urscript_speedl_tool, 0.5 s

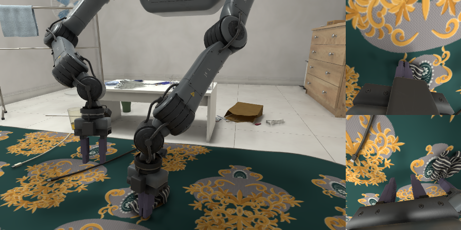R -239 328 641, -1 98 -21, 100 1 -1, 40. L -77 420 523, -9 100 -3, -84 -6 54, 3. Base. Camera 584, 0 29 96, 100 1 0

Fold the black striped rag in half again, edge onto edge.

speedl(in_tool([0.000, 0.000, 0.000, 0.00, 0.00, 0.00]), a=5) # right
rq_move(147) # right
speedl(in_tool([0.001, 0.004, -0.001, 0.00, 0.00, 0.00]), a=5) # left
rq_move(239) # left
set_base([0.000, 0.000, 0.000])
